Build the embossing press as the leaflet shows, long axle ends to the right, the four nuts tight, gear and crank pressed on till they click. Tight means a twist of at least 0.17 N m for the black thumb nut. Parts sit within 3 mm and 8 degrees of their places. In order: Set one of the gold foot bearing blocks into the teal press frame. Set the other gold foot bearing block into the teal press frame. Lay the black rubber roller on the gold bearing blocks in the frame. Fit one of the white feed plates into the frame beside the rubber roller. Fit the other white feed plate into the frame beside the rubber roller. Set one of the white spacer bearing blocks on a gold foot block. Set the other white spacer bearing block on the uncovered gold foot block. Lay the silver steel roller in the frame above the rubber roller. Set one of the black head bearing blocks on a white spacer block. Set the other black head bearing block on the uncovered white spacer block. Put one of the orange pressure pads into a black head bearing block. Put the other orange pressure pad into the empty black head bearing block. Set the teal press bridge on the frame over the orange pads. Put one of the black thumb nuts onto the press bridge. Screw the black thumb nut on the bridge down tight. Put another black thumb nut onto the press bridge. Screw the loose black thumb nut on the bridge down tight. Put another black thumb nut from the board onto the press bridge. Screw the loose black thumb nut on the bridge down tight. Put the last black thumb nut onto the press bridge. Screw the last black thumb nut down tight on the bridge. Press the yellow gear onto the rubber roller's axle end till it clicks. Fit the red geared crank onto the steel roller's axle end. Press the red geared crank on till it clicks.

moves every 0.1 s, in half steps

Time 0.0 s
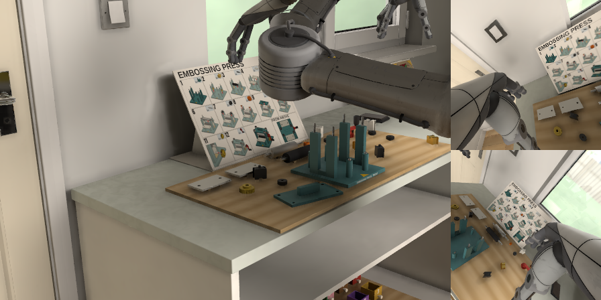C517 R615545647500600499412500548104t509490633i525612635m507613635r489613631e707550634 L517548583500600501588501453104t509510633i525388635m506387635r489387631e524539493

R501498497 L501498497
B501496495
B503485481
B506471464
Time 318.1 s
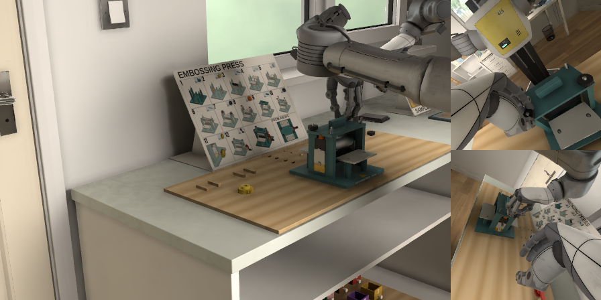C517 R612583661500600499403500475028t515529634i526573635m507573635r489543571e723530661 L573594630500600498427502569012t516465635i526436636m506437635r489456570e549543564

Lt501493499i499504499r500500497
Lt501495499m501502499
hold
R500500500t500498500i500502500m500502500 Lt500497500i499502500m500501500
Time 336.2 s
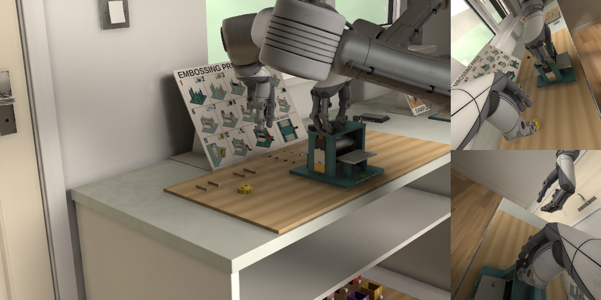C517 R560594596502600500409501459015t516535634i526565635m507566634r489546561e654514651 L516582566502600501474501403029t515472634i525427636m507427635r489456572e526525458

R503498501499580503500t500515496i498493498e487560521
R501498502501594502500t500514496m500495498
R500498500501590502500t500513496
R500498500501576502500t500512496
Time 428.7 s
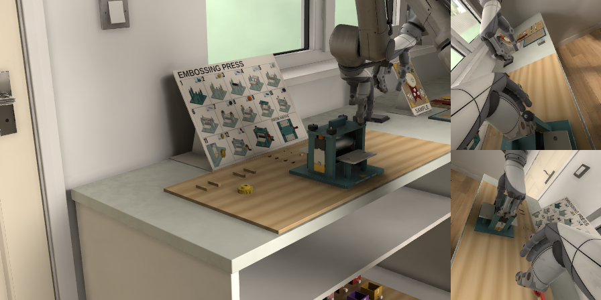C517 R613583661500600500403500476030t515528634i525573635m507573635r489543571e724529660 L583593619503600499466500406028t515472634i525427635m507428636r490456571e573479538

L492494498502438503500
L494498497502442503500
L495500496500464504500
L498500497500486504500
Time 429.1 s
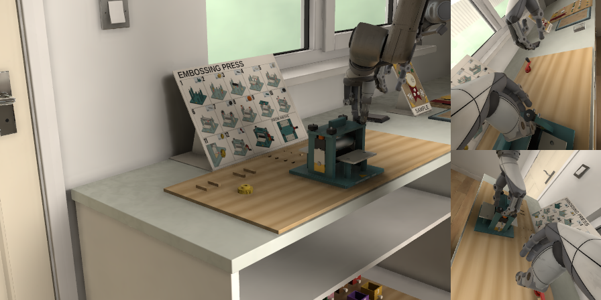C517 R612583661500600500403500475030t515528634i525573635m507573635r489543571e724529660 L582593618502600501502501400028t515472634i525427635m507428636r490456571e606474547

hold
hold
L502502496t500499500i500501500m500502500
L503504498498500501500t501495500i500504500m500505500
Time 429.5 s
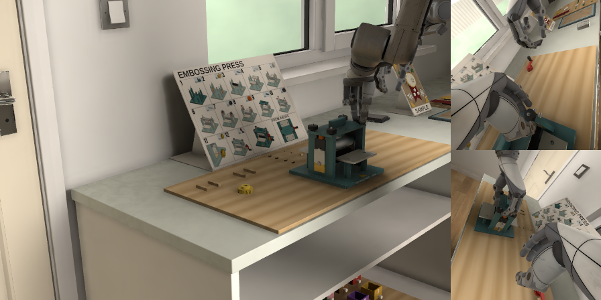C517 R612583661500600500403500475030t515528634i525573635m507573635r489543571e724529660 L582593618501600502505502400028t515471634i525427635m507428636r489456571e609475548

Lm500505500
L500500496i500504500m500506500
Lt500501500i500504500m500505500
L501498497500506500500i500504500
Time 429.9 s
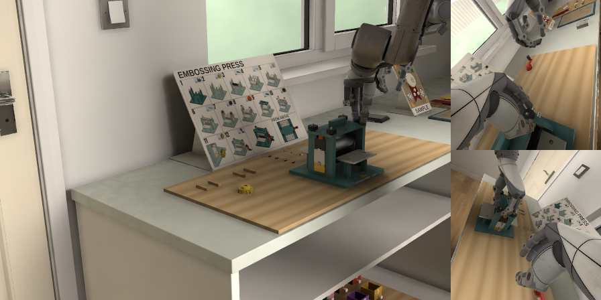C517 R612583661500600500403500476030t515528634i525573635m507573635r489543571e724529660 L582593618501600501505501400019t516468634i526432635m506434636r489456571e609475548

L501500497500528500500t500499500i500500499m500501499
L501500497499552498500t501487497i499504498m500506497r500500499
L500500496499560498500t503475492i498509497m500511495r500500497
L500500496501558497500t503469487i498514495m499515493
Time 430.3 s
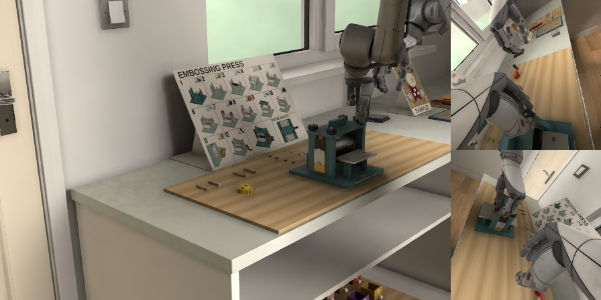C517 R612583661500600500403500476030t515528634i525573635m507573635r489543571e724529660 L582594618501600499474500404011t516463633i525436634m507437635r490456570e585476542

L503502498501556497500t503473488r500500497e261598431
L500500500502556499500t502475490i499508497m500513494r500500497
L498498501502566499500t502476490m501510495r500500497e305684456
L498498501502576499500t502477491i498506498m501509496r500500497
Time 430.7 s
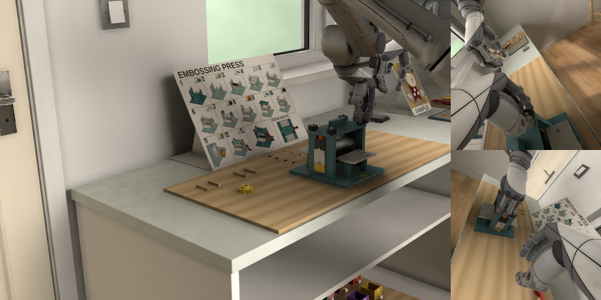C517 R612583661500600500403500476030t515528634i525573635m507573635r489543571e724530660 L582594619500600499440499420006t517462633i525439633m506440634r490456567e539502529

L502498499500588496500t502481493i498507498m500507497r500499497e423658522
L504496500500600496500t501483495i499508498r500499497
L508496498500610496500t501486496i499509498m500505498r500499497e503602577
L508496493498612497500t501489497i499509498e531570589
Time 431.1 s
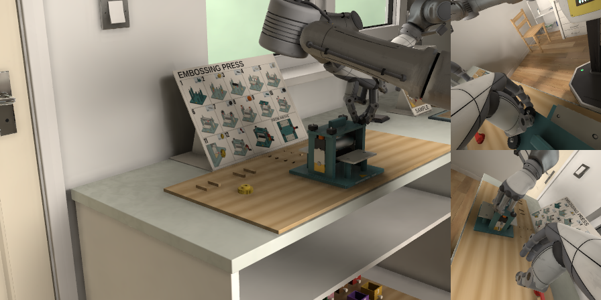C517 R612584662500600500403500476030t515528634i525573635m507573635r489543571e724529660 L581594620500600500401500487006t517460633i526433636m506443633r489455562e530530538

L509496492499610498500t500492498i498508498m501501500r500499498e547548593
L509496492497610499500t500495499i498507498m501498501e559538593
L508498490498604501500t500496499i499506498m501498501r499498499e564516581
L504498491498588501500t500498500m501496502r499499501e558504563
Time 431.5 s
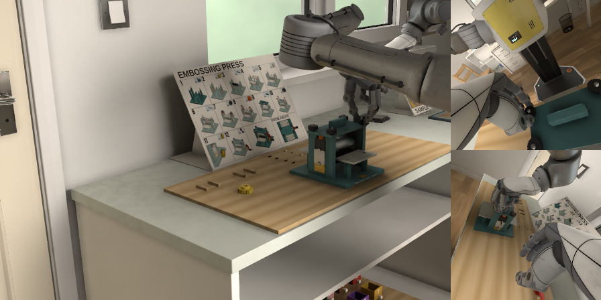C517 R613584662500600500403500476030t515528634i525573635m507573635r489543571e724529660 L583594621500600500421500562004t517460633i526432636m506447632r489454560e540537555

L501498490498562501500t500499500i499507499r500500502e542504545
L498500492498530501500t500498500i499507499m501491505r500502504
Lt500498499r500502504
Li499508498r500501504
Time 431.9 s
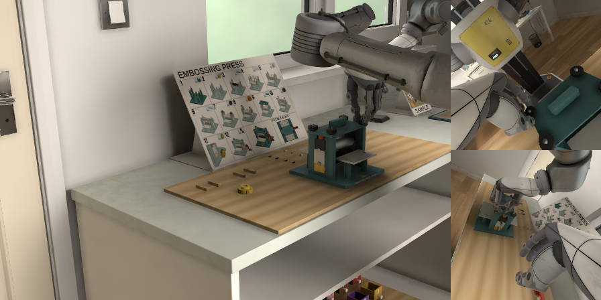C517 R613583661500600500403500476030t515528634i525573635m507573635r489543571e724529660 L584593620500600500441500581008t516463635i526430637m506449631r489455564e545537560

L497500490i499508498r500501503
L497500490498504501500t500498500i499505499m500495503r500500501
L497498490498508501500t500499500i500501500m500499500r500500498
L497498490498498501500t500499500i499500500
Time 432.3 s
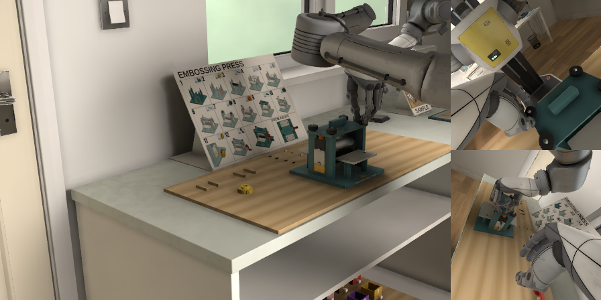C517 R613583661500600500403500476030t515528634i525573635m507573635r489543571e724529660 L584593620500600499443501582009t516465635i527429638m506450631r489456566e546537561

L495498491498472501500t500500499
L494498490498442501500t500501500i500500499m500497501e473492474
L496498489498416501500i500499500e456484449
L496498489498402501500t499504500i500495500m500494501e448482435
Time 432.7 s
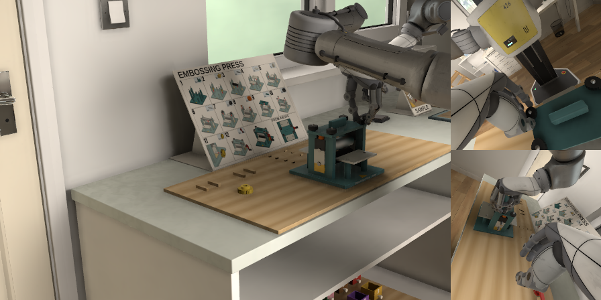C517 R613583661500600500403500476030t515528634i525573635m507573635r489543571e724529660 L584593620500600499416500554012t516466635i526428637m505448631r489456564e540535554

L495500487499398498500t499507499i499495499m501484502r500500503e448472424
L496500486499398498500t499508499i499498498m502478503r500501505e454464418
L498498485499398498500t499504500i500501499m502477504r500501505e468450421
L505498485499400498500t500500501i500502499m503478505r500501504e488426428
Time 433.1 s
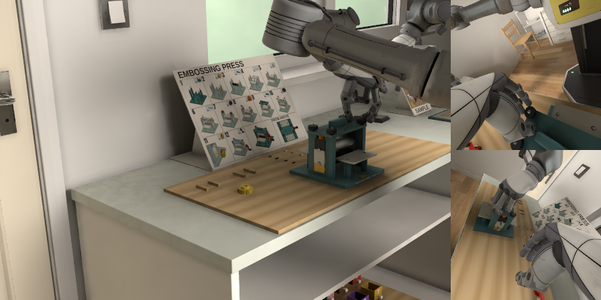C517 R612584661500600500403500475030t515528634i525573635m507573635r489543571e724529660 L581593619500600498402500481031t515474634i525425636m507428633r489457569e530526536

L507496492502398499500t500498500m501492502e515398443
L505500497502406499500i500502500m500504501e549376465
L505500497503422498500i500501500m499508500
L502498496503446498500m499507500
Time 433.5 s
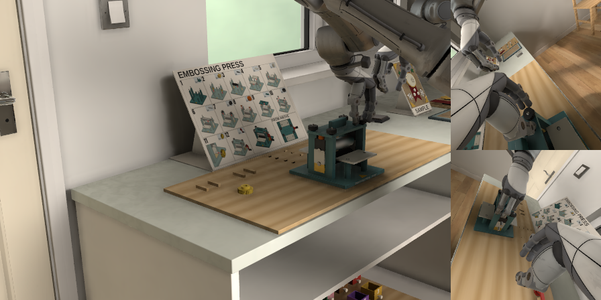C517 R612583661500600500403500476030t515528634i525573635m507573635r489543571e724530660 L582594618501600499436500423030t515472634i526427636m507424636r489457571e540500529

L501494495502474499500
hold
hold
hold
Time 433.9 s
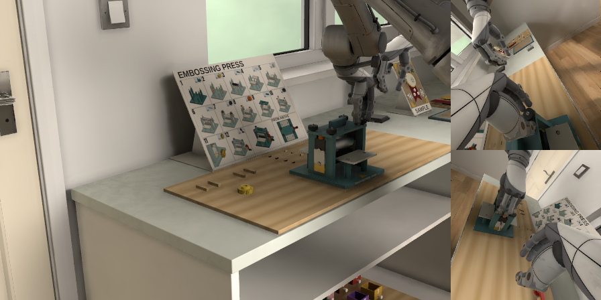C517 R612583661500600500403500475030t515528634i525573635m507573635r489543571e724529660 L582593618502600500445501416028t515472634i526427635m507427635r489457571e547492529

L502500499t500498500i500503500m500503500
L503502501t501495500i500505500m500505500
Lt501492500i500505500m500505500
L501500497t501496500i500505500m500505500
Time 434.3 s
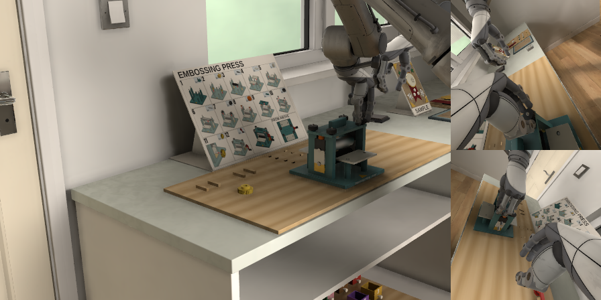C517 R613583661500600500403500476030t515528634i525573635m507573635r489543571e724529660 L582594618502600500445501416020t516468634i526431635m507431636r489457571e548492530

Lt501497500i500505500m500505500
L503500498503504501500t500496499i500503499m500503499
L503502498501524502500t502482495i498509497m500509496r500499498e440566493
L501502497500548500500t503472489i498513495m499513494r500500497e397626491
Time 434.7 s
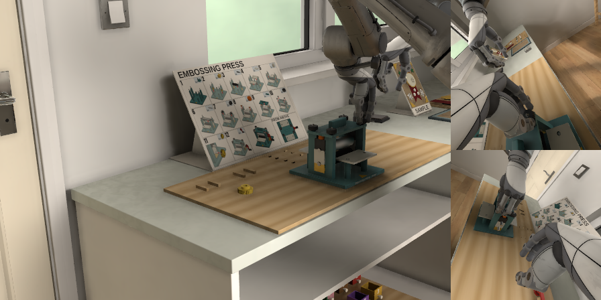C517 R613583661500600500403500476030t515528634i525573635m507573635r489543571e724529660 L583594618501600500439500421013t516466634i525436635m507436635r489457571e543497529

L496502498499572498500t503475491i498510497m499510496r500500497e402658506
L499502498499590498500t502477491m500509496r500500497e440648535
L502500499499600498500t502481493m500507497r500500497e478620557
L503502501499602498500t501483494i498508497r500500497
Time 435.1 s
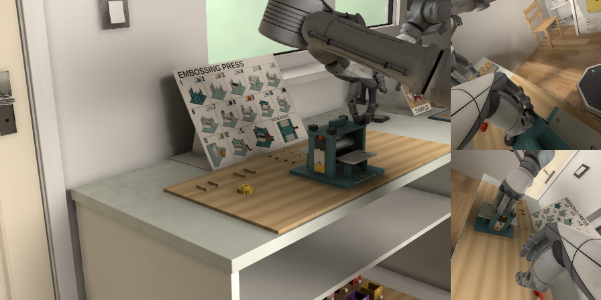C517 R612583661500600500403500476030t515528634i525573635m507573635r489543571e724530660 L582594619500600499404500472007t517461633i525437635m506439634r489456566e529525534

L503502498499600498500t501485495i499508497m500506497r500499497e528566583
L502502496499600498500t501487496i499508498m501503499r500499497
L505502493498600501500t501489497m501500500r500499497e552536585
L503502489498598501500t500491498i498509498m501500501r500499497e556524576
